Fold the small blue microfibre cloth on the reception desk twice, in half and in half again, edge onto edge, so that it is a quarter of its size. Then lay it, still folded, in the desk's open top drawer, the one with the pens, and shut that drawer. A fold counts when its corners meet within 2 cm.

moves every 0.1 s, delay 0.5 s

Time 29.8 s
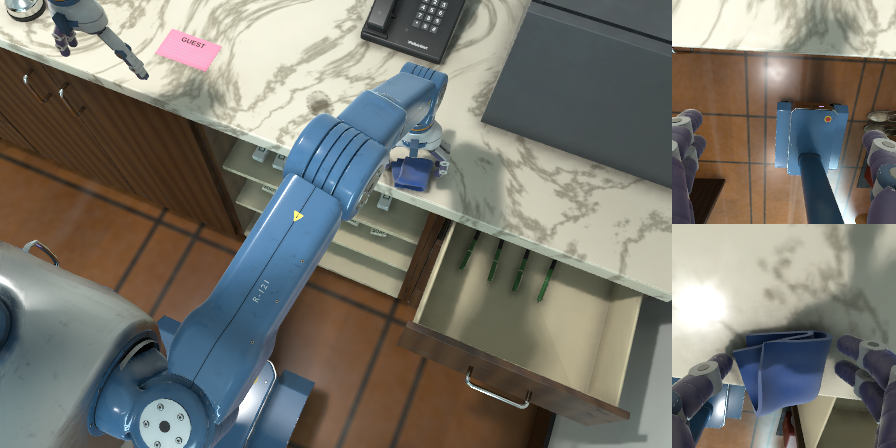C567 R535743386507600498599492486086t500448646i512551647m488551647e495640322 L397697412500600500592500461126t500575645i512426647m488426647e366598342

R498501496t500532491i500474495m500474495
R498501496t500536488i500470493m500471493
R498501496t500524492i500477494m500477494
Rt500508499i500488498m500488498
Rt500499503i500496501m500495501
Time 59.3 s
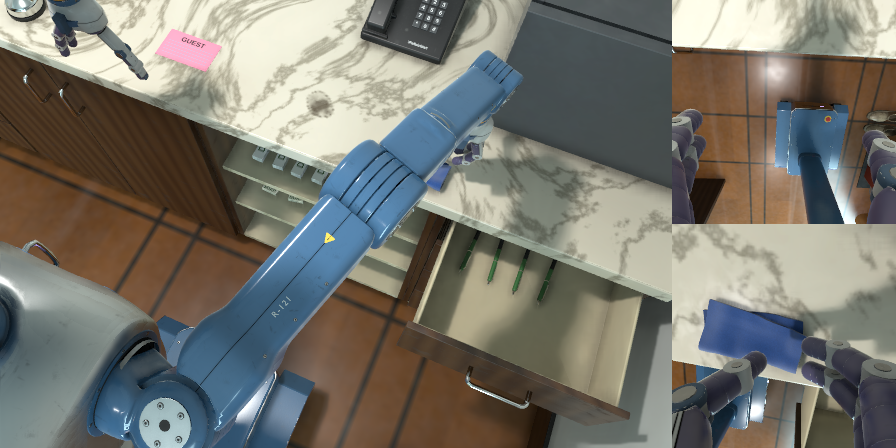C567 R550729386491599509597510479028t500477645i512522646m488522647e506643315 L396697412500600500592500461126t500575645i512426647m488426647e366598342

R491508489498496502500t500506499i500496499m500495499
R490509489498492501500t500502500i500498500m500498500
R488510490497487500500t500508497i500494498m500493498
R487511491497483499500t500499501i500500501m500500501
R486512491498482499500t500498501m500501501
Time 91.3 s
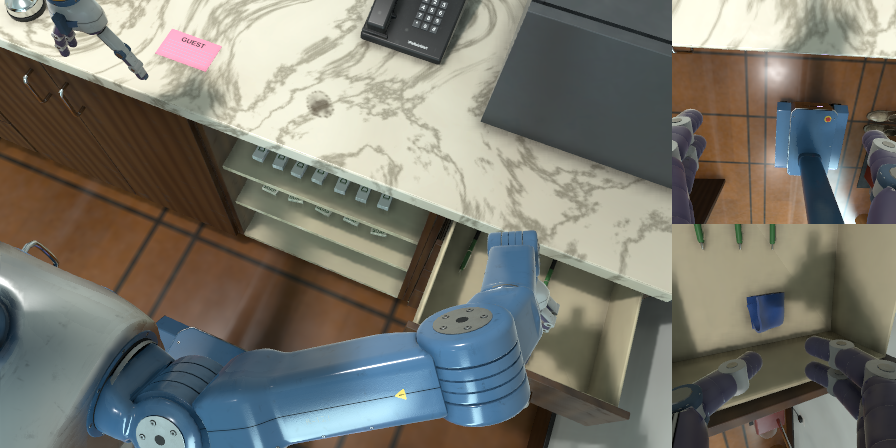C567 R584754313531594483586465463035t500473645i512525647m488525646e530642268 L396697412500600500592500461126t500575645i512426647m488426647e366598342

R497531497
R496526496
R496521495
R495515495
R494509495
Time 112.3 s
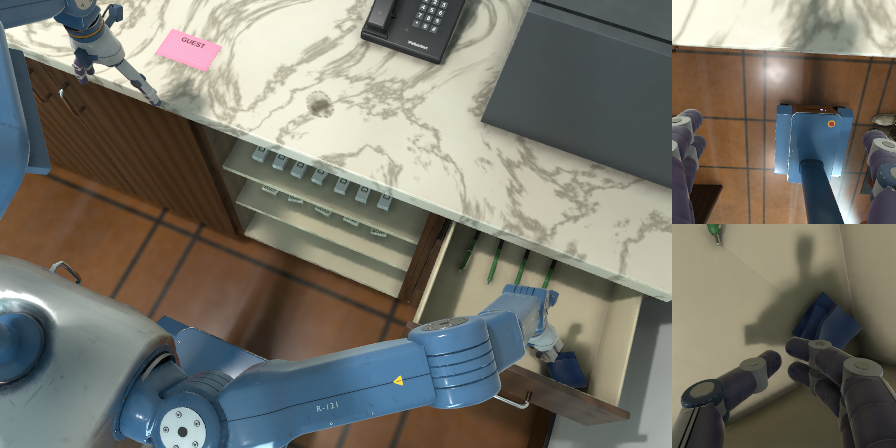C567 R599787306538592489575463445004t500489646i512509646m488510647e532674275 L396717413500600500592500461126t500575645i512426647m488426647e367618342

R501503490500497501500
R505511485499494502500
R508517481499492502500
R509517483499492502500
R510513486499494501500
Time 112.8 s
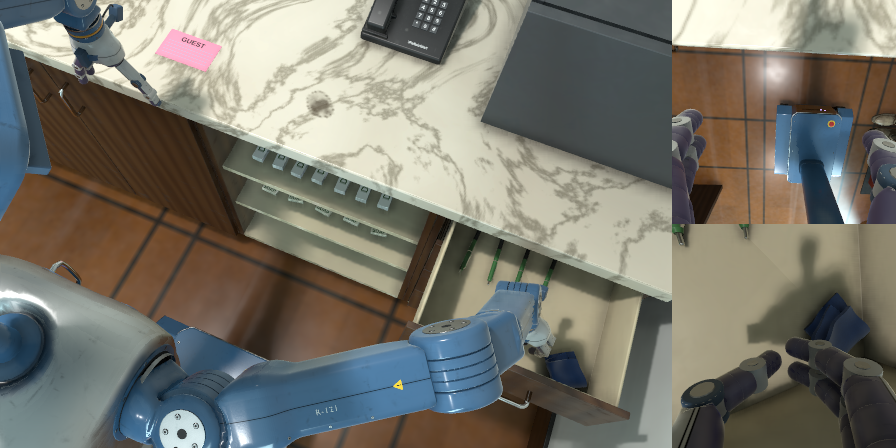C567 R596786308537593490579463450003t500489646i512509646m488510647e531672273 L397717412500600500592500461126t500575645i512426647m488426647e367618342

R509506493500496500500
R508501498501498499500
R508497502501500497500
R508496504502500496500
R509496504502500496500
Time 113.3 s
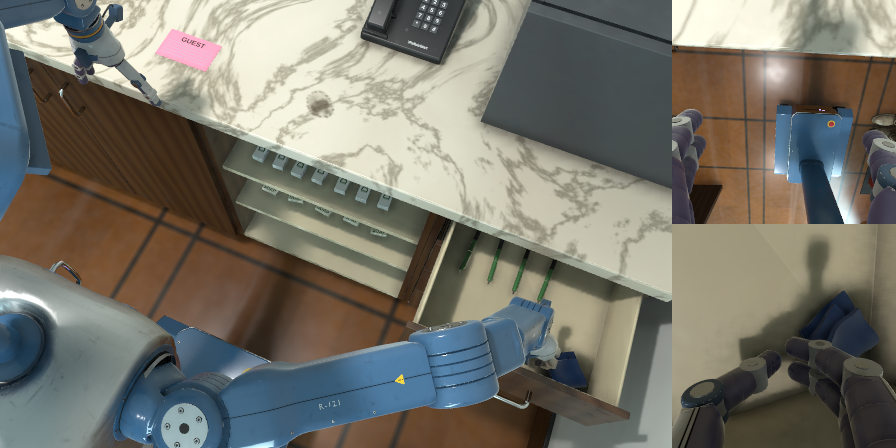C567 R601794302534594492585466460003t500489645i512509646m488510647e532678275 L397717412500600500592500461126t500575645i512426647m488426647e366618342

R509496503502499496500
R509496502503499496500
R509496500502500496500
R507496498
R502496497
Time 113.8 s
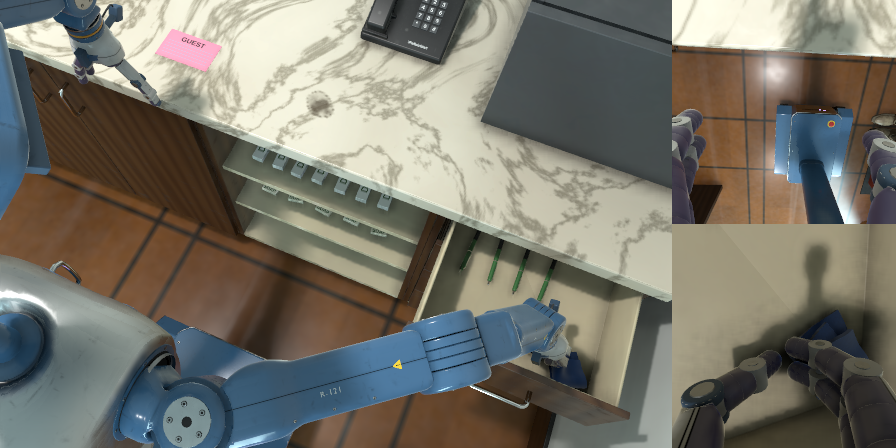C567 R608796304537593496585464461003t500489645i512509646m488510647e531684279 L396717413500600500592500461126t500575645i512426647m488426647e367618342

R498495497
hold
hold
R494493501502502498500
R494491506504504496500
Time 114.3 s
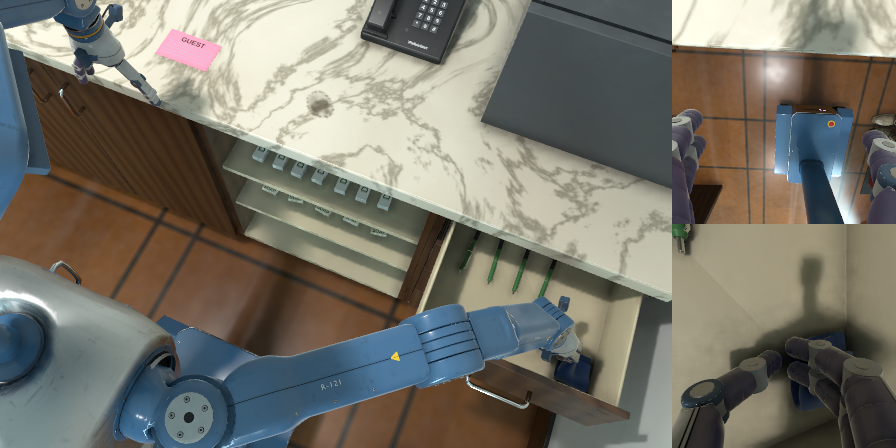C567 R614796307541591499583461461003t500489645i512509646m488510647e531689282 L396717412500600500592500461126t500575645i512426647m488426647e367618342

R501492510505507493500
R510494510506508491500
R515499506507507490500
R515502499506505491500
R513503493505504493500
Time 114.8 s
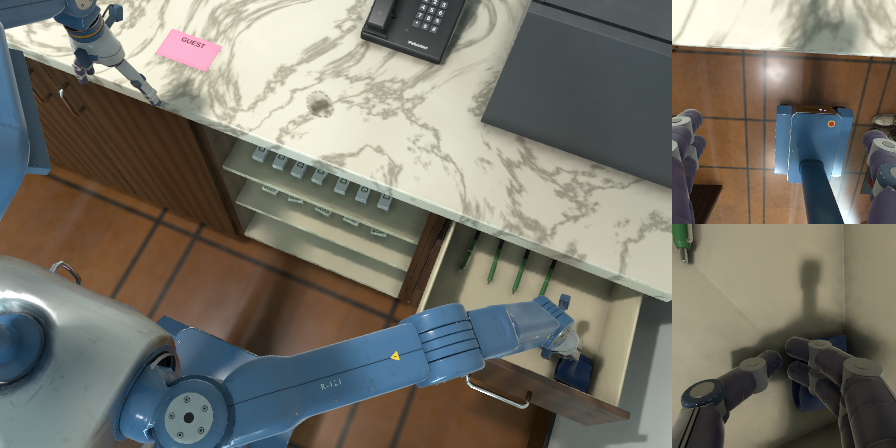C567 R614795308542591500582461459003t500489645i512509646m488510647e531689282 L397717412500600500592500461126t500575645i512426647m488426647e367618342

R510502490505503494500
R503500488
R497498486502501499500
R493496484500501502500
R493495482498501503500
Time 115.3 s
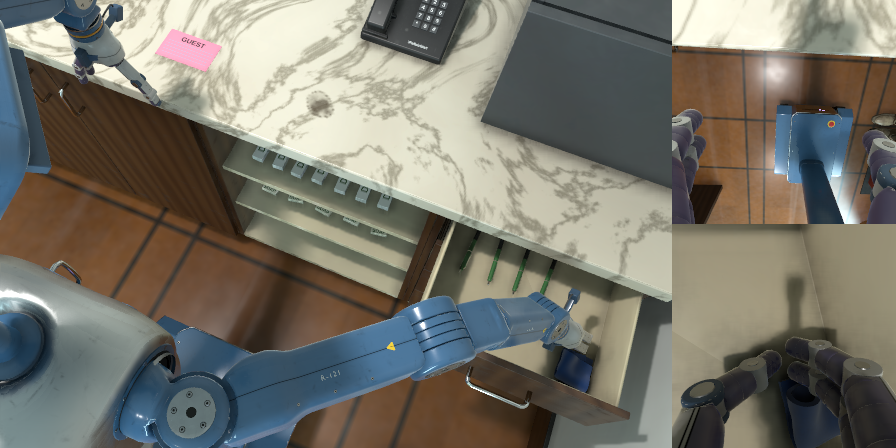C567 R622796312555584504571456446003t500489645i512509646m488510647e529694286 L397717413500600500592500461126t500575645i512426647m488426647e367618342

R492495481497501503500
R493496481496501503500
R494496482496501502500
R496496485496501501500
R497496488496501499500
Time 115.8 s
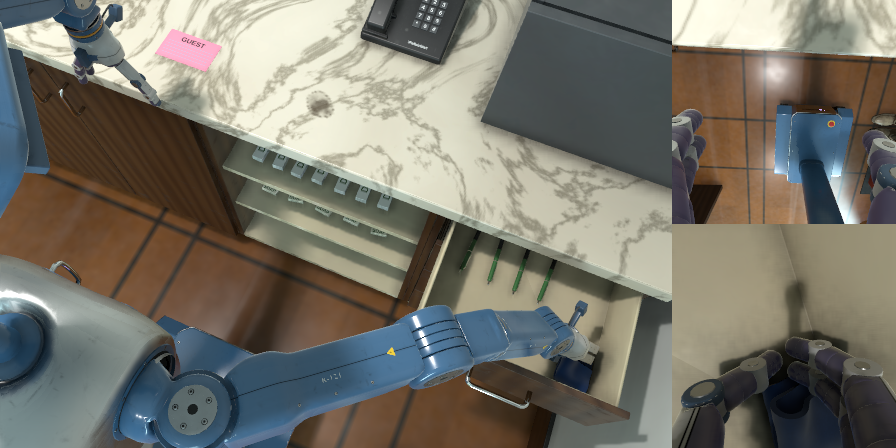C567 R625798307556583505569457442003t500490645i512509646m488510647e529699284 L396717413500600500592500461126t500575645i512426647m488426647e367618342

R498496490496500498500t500499501
R498496491496500498500
R498496491497501498500t500498501
R496496493498501499500
hold
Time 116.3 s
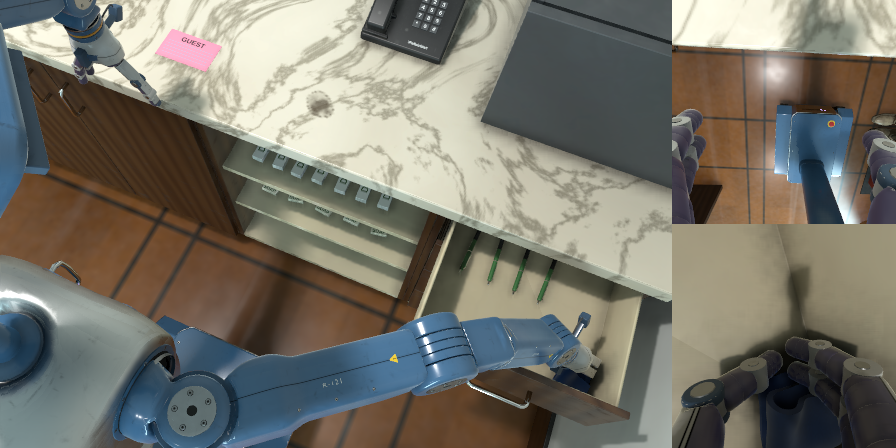C567 R624798300553585500570456444003t500490645i512509646m488510647e530697281 L396717412500600500592500461126t500575645i512426647m488426647e367618342

hold
hold
R496495499
R496493502t500497501
R493486505500498501500
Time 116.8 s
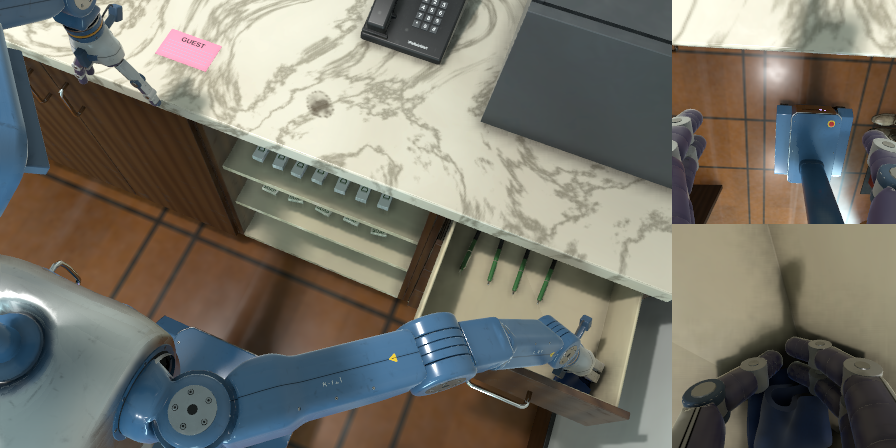C567 R625798298555584496569452446003t500490645i512509646m488510647e530698281 L396717413500600500592500461126t500575645i512426647m488426647e367618342

R489480505499497503500t500499500
R479476505498497505500t500501499
R468478506496497507500
R459482507495496507500
R455486507495495507500
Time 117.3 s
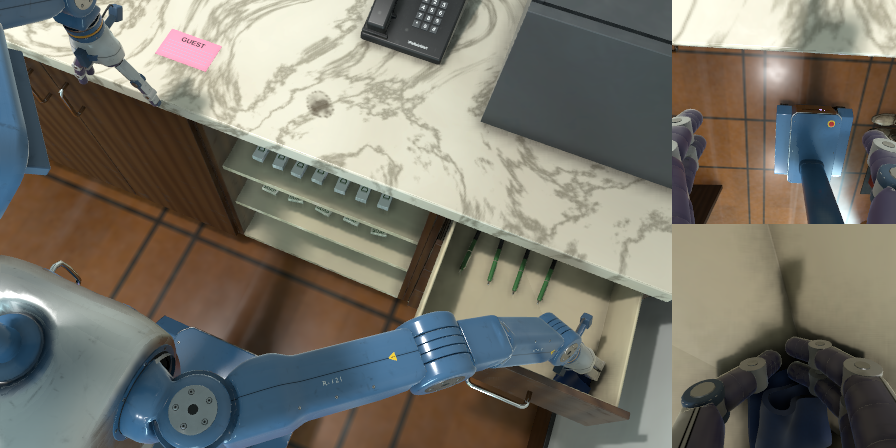C567 R626797300554584496569452446004t500488646i512509646m488510647e530699282 L397717412500600500592500461126t500575645i512426647m488426647e367618342

R453487507495495507500
R454488506495496507500
R462490504495497506500
R471493501496498505500
R483495498
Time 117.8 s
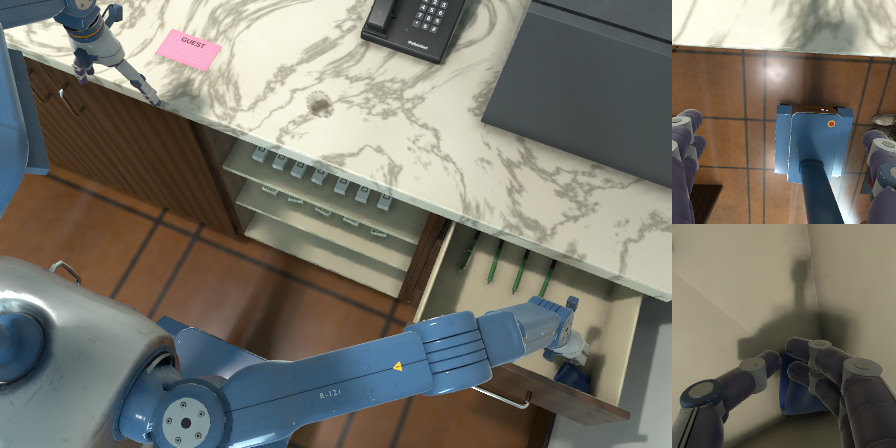C567 R613789305546589495578457454004t500489645i512509646m488510647e532683279 L396717412500600500592500461126t500575645i512426647m488426647e367618342

hold
R496497494
hold
R498497493t500494500i500507500m500506500
R504497489500503499500t500485500i500516500m500515500
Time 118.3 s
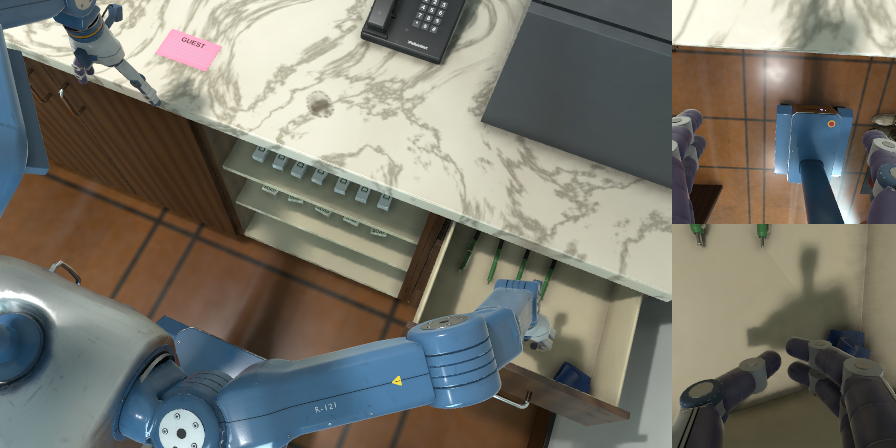C567 R596786310538592492585462462004t500489645i512509646m488510647e531672275 L396717413500600500592500461126t500575645i512426647m488426647e367618342

R512497484500505499500
R518497479500507498500
R520496477500508498500i500504500
R521496477500508498500
R521496478500508498500
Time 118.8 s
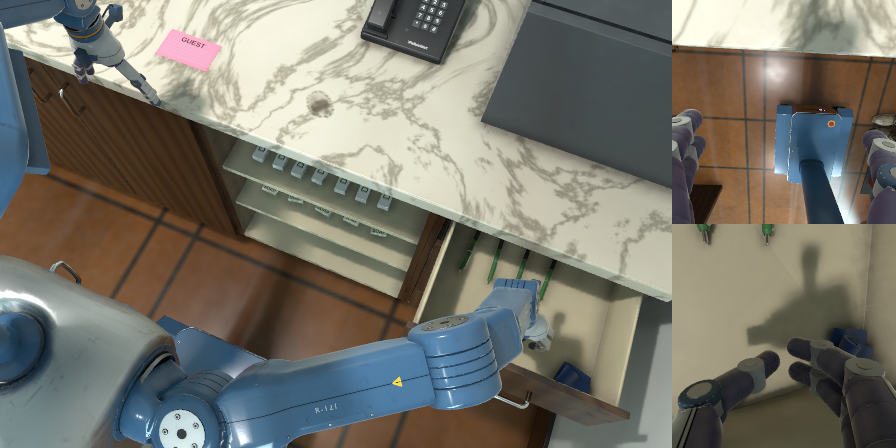C567 R596786310537592491585463462010t500486645i512512646m488513647e531672274 L396717413500600500592500461126t500575645i512426647m488426647e367618342

R520496478500508497500
R520497478500508497500
R517500481500506498500
R510504485500504499500
R504507489
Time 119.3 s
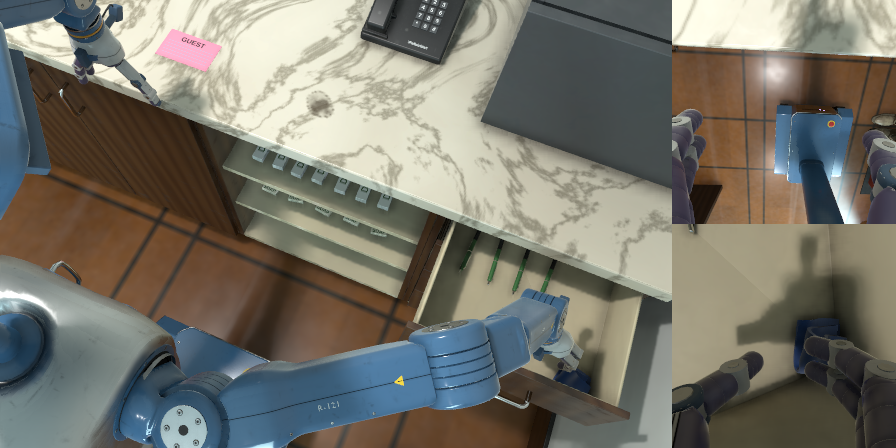C567 R606786302538592488579461452034t500474645i512525647m488525647e532676274 L397717412500600500592500461126t500575645i512426647m488426647e367618342

R499508493
R497508494500501499500
R497507494
R496503495
R495499496
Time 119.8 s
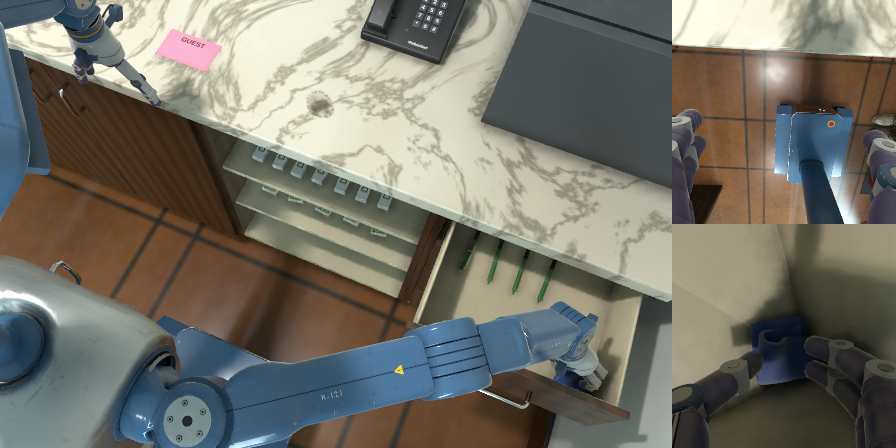C567 R617788294538591484572460444034t500474645i512525647m488525647e532686277 L397717412500600500592500461126t500575645i512426647m488426647e366618342

hold
hold
hold
hold
R495489497
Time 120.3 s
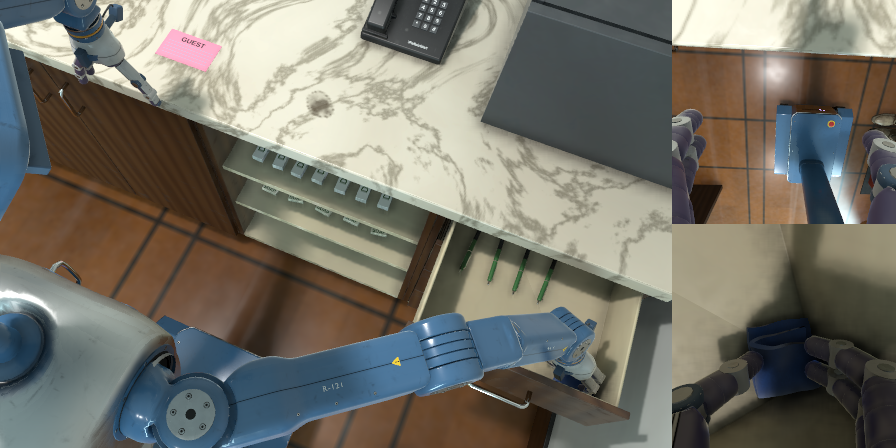C567 R619793292538591483571460443034t500474645i512525647m488525647e531693280 L397717412500600500592500461126t500575645i512426647m488426647e367618342

R493483498
R489480499
R483481502499499500500
R473486508499497500500
R464491513500496501500
